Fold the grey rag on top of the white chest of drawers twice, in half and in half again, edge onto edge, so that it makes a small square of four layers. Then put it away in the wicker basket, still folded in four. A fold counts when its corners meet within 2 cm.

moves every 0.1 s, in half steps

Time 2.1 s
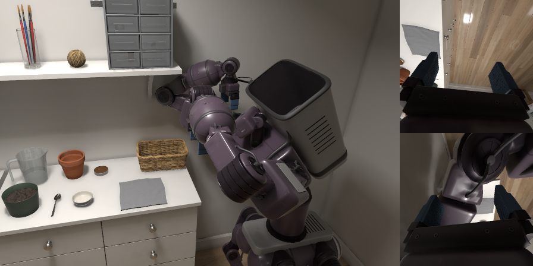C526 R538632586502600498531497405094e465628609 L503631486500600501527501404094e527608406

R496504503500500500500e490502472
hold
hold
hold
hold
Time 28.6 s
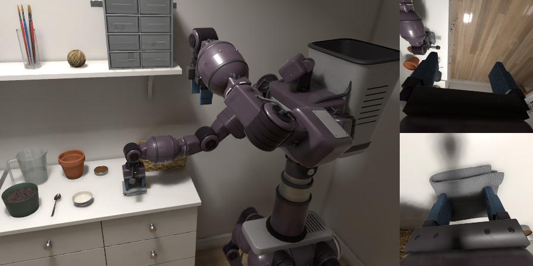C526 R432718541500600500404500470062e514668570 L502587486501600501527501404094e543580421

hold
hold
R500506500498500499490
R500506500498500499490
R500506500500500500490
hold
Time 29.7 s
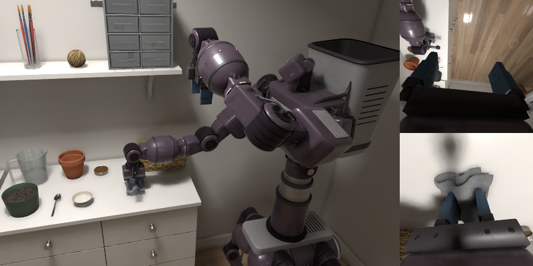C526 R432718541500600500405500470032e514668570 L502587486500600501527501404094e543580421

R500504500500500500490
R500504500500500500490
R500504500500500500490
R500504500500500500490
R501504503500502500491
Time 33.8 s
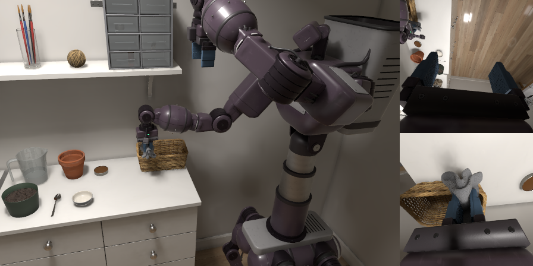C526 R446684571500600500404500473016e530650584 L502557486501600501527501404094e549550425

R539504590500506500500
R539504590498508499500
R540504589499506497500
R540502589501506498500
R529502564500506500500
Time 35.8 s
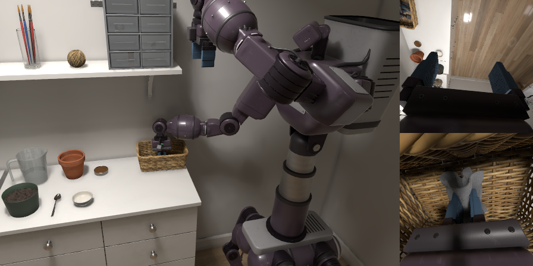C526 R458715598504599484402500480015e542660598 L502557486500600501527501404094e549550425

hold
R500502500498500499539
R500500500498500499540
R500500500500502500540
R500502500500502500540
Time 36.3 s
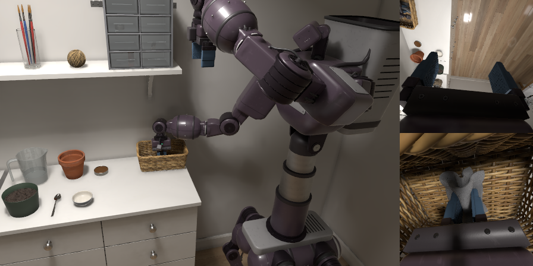C526 R458714598503599483402500480028e542660598 L502557486501600501527501404094e549550425

R502502501500500500540
R500500500500500500527
hold
hold
hold
R500496500
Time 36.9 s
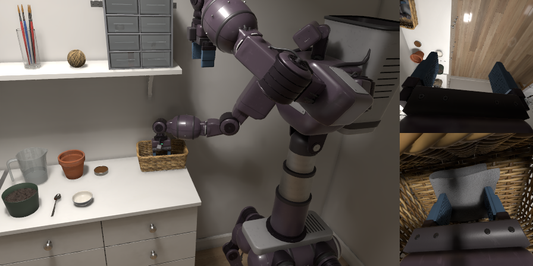C526 R458714598503599483402500480062e542660598 L502557486501600501527501404094e549550425

R500464500506500501500
R501430503512500502500
R499412502514500503500
R499412502514500503500
R499414497514500503500
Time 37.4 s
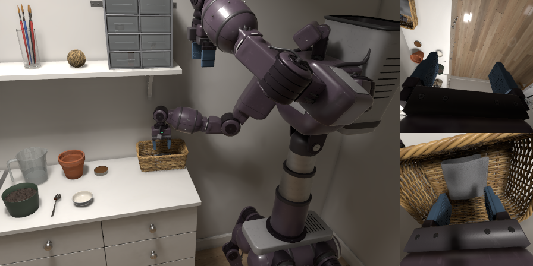C526 R458694598501600495402500480062e543661598 L502557486501600501527501404094e549550425

R502420485513500501512e491494500
R505440455509500500500e493494484
R508464424504500500522
R510480407500500500500
R513486407500500500510
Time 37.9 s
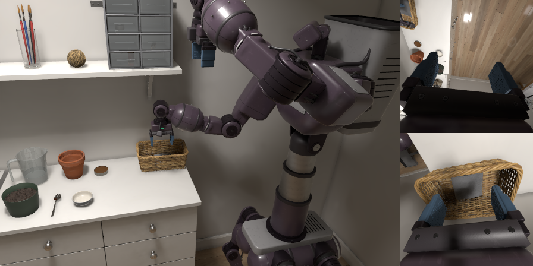C526 R460683581500600500402500480091e542660591 L502557486501600501527501404094e549550425

R513488407
R510488412
R505492446
hold
hold
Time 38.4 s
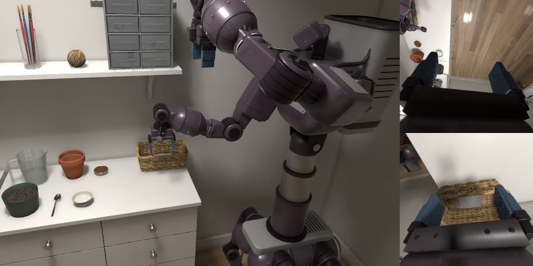C526 R462681566500600500402500480094e543659581 L502557486501600501527501404094e549550425

hold
R501500498
hold
hold
hold
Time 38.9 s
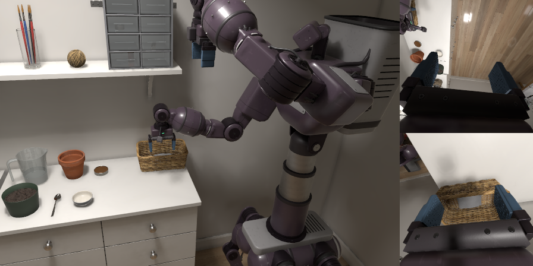C526 R462681566500600500402500480094e543659581 L502557486501600501527501404094e549550425

hold
hold
hold
hold
hold
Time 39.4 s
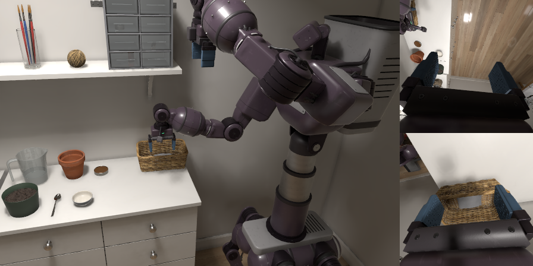C526 R462681566500600500402500480094e543659581 L502557486501600501527501404094e549550425

hold
hold
hold
hold
hold
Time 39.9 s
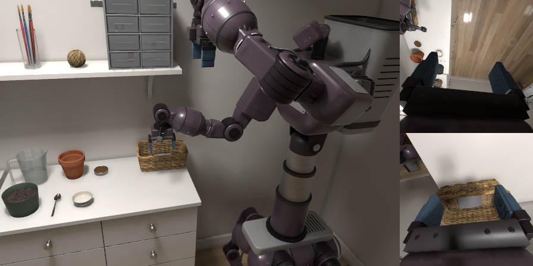C526 R462681566500600500402500480094e543659581 L502557486501600501527501404094e549550425

done
